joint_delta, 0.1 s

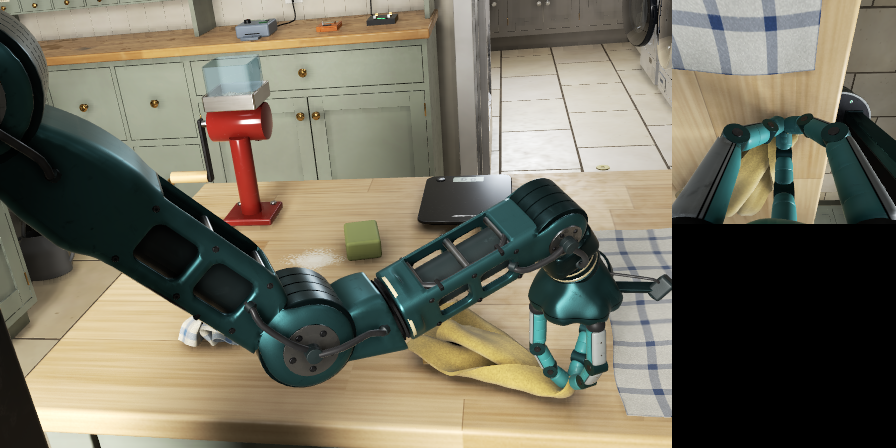R joints 61 32 75 20 -73 150, 370 -449 911, 0 0 -100, -86 51 0, 0, tips 0 -7 153, 7 4 150, -8 5 154. Torso joints 731. Camera -380 -378 1466, 88 23 -41, 20 -97 -11

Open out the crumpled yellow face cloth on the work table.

R500501502499497502517t500510492i486492489m521488483
